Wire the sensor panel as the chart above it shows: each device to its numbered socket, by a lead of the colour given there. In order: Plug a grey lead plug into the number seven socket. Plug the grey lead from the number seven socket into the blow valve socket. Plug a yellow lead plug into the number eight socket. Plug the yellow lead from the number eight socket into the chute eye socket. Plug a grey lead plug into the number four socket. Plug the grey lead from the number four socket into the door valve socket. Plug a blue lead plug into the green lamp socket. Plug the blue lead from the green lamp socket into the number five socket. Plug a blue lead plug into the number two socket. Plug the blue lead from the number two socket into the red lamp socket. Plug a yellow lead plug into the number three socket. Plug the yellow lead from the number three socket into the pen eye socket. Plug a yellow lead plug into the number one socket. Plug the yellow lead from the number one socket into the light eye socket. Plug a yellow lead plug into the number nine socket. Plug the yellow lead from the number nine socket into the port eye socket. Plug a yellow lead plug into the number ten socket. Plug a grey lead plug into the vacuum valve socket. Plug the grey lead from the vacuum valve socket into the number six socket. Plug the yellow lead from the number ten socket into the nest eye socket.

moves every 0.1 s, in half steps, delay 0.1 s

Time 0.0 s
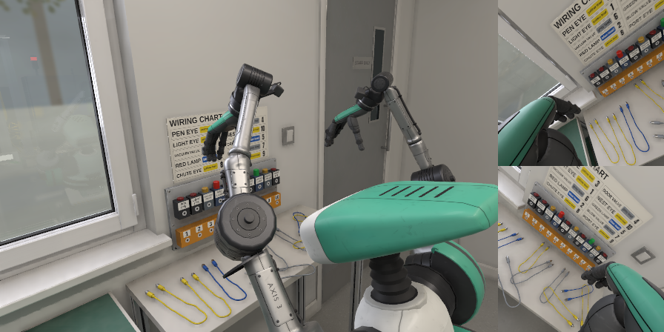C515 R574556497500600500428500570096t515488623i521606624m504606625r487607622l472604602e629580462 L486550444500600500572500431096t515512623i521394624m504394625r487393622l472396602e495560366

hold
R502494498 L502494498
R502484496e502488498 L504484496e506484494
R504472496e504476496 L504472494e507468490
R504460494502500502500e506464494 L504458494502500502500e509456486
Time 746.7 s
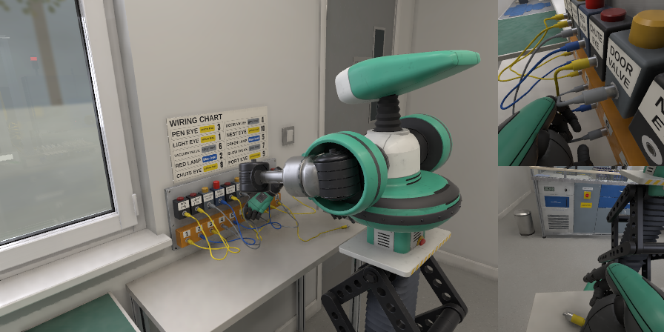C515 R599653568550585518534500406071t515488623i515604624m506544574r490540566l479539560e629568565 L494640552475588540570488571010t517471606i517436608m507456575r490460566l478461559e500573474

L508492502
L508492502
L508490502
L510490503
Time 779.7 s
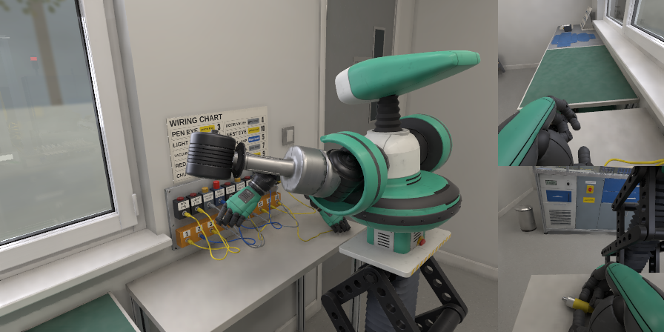C515 R600669568550585519536501407005t517530606i518558608m506543574r490540566l479539559e623577563 L476606468456585529555500583014t517474606i518432608m507456575r490460566l478461559e478539405

Rt501509497i501492496l501500497
R498494500m500500497r500500497
R498488498t501505498i501496498m500500497r500500497l501501497
R498482498t501504499m500500497r500500497
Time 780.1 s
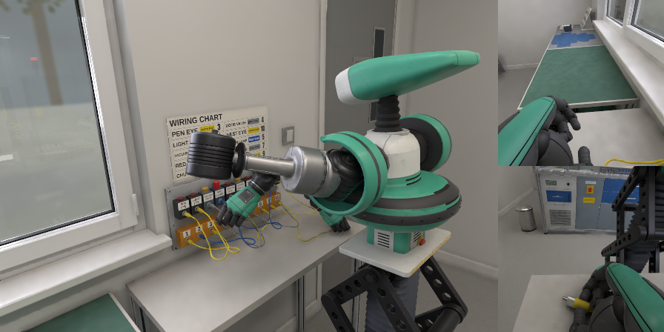C515 R599668568550585519536501407002t518533606i518557607m506544571r490540563l479539556e623576563 L476606468456585529555500583014t517474606i518432608m507456575r490460566l478461559e478539405

R496478500m500500497r500500497l500500498
R494474500500498500500m500500497r500500497l500500498
R492470498500494500500t500504498i500496498m500500497l500500498
R486464493500490500500
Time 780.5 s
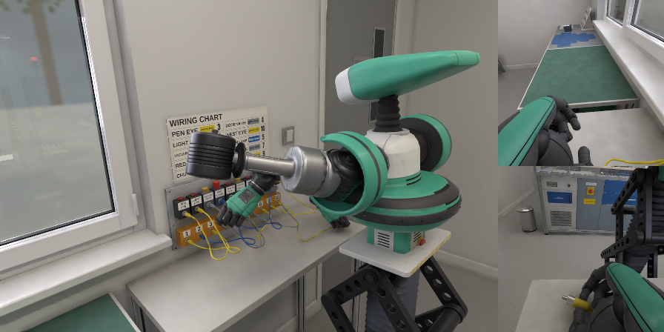C515 R599664568549585520537501407002t518533607i519558608m506544567r490540559l479540553e625574564 L476606468456585529555500583014t517474606i518432608m507456575r490460566l478461559e478539405

R481460489500486500500m500501498r500501499l500501499
R475460487500484500500
R473462486500484500500
R471464486500486500500r499501499l500501499
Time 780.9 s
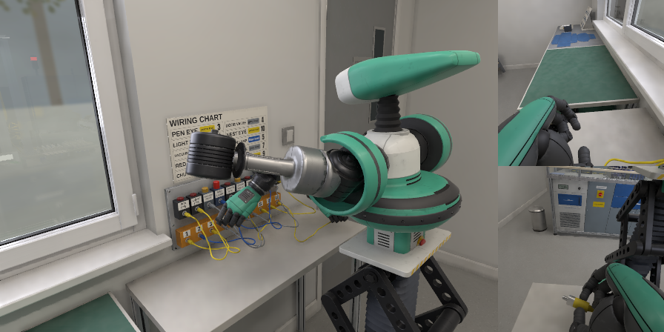C515 R594655566546585525547501412003t518533606i518558608m506545564r490541558l479541552e624570564 L476606468456585529555500583014t517474606i518432608m507456575r490460566l478461559e478539405

R473468486500484498500
R473470486500478500500
R473470486502474502500r500502499
R473468486502472502500
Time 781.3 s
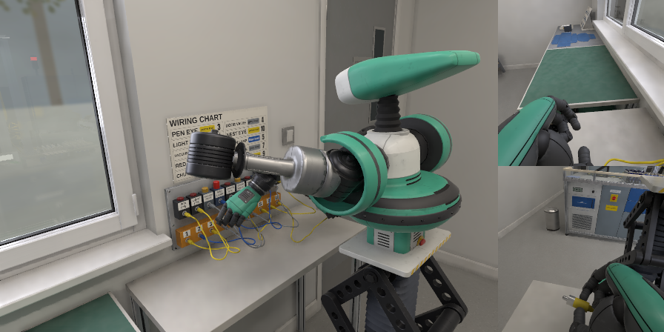C515 R588648563542585532559501419003t518533606i518558608m506545564r490541557l478542551e620567564 L476606468456585529555500583014t517474606i518432608m507456575r490460566l478461559e478539405

R473468486502470500500
R471468486502470500500
R469470486502470502500
R469472486502470502500
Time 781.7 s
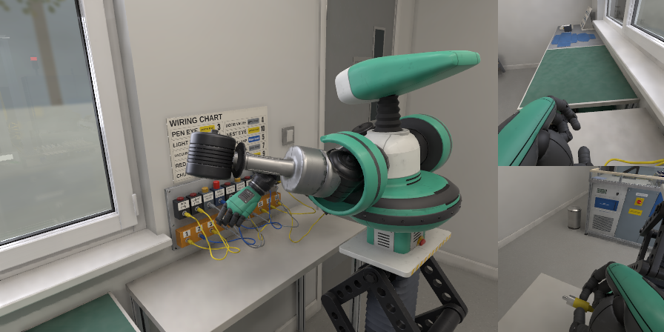C515 R581642561533585542575503434003t518533606i518558608m506545564r490543556l478542551e616563564 L476606468456585529555500583014t517474606i518432608m507456575r490460566l478461559e478539405

R471474484502472502500e470468494
R469474484502472502500e465458490
R467476486502470502500m500500499e469466490
R467476488500470502500
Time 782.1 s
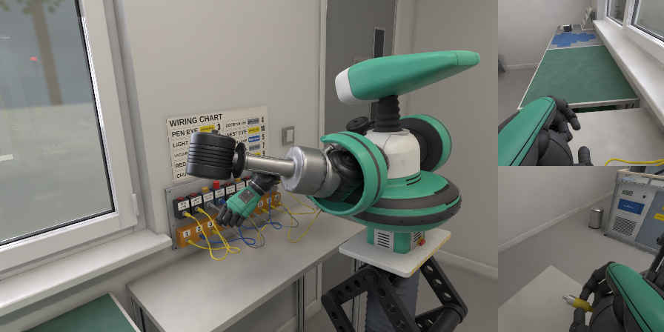C515 R574636558521585549588506452003t518533606i518558608m506545564r490543556l478542551e610557563 L476606468456585529555500583014t517474606i518432608m507456575r490460566l478461559e478539405

R469480486500470502500
R467474488502472502500
R469476488502472502500e473472486
R467476488502472504500e473460484
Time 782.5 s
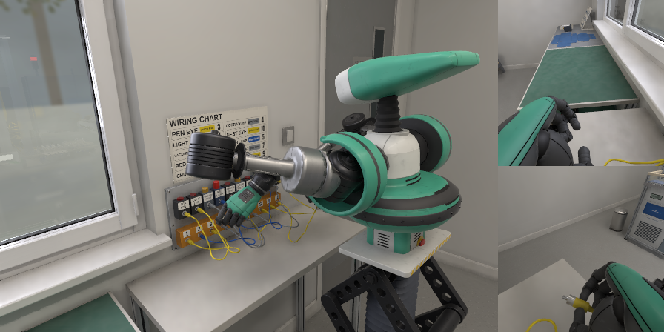C515 R566631556509584553596507473003t518533606i518558608m506545563r490543556l478542551e605553561 L476606468456585529555500583014t517474606i518432608m507456575r490460566l478461559e478539405

R465476486500472504500e477466485
R465476484498474504500e481476487
R465474484500474504500e485480489
R465478484500474504500e483486489
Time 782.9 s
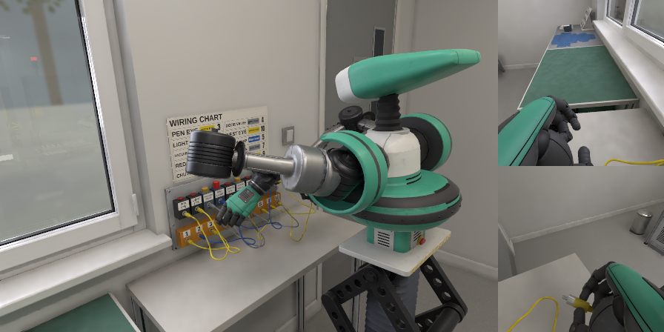C515 R558626553495585553599510493003t518533606i518558608m506545563r490543556l478542551e600545558 L476606467456585529555500583014t517474606i518432608m507456575r490460566l478461559e478538405

R463476486500474504500
R461476486500474504500
R461474486500474504500
R461476488500474504500
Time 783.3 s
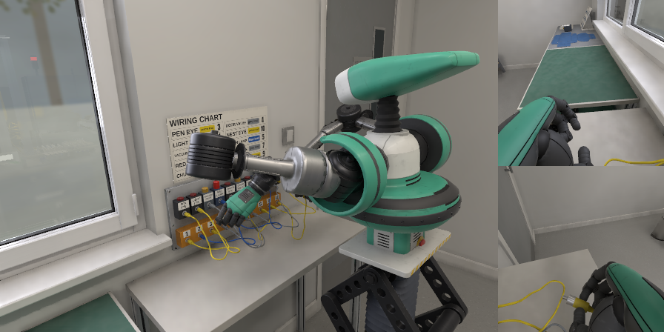C515 R549621549483584551598513512003t518533606i518558608m506545563r490543556l478542551e596542555 L476606468456585529555500583014t517474606i518432608m507456575r490460566l478461559e478539405

R461480490500474504500
R461484490500474504500
R460486492500474504500
R462488494500474504500
